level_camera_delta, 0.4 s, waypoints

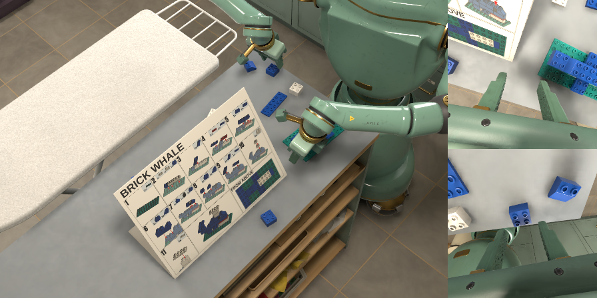R 44 1282 1165, 20 95 25, -78 0 63, 48. L 98 1223 787, -20 97 16, 62 -1 79, 47. Base. Camera 2179, -7 83 55, 100 8 0

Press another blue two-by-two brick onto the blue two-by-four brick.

R500501499500500501500 L460520440502439510500 B500500500
